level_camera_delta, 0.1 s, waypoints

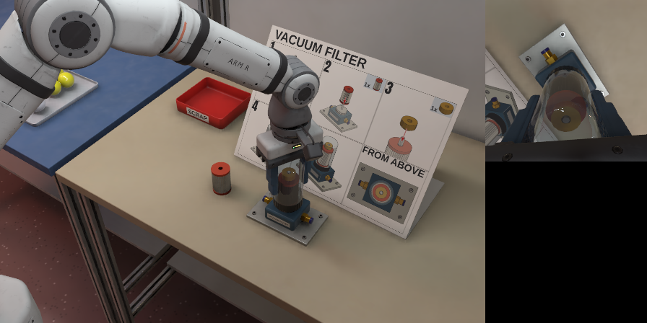R 65 698 716, 0 100 0, -90 0 -44, 55. Base. Camera 799, -2 67 74, 100 3 0

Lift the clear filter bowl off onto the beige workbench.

R501499499500465500490 B500500500
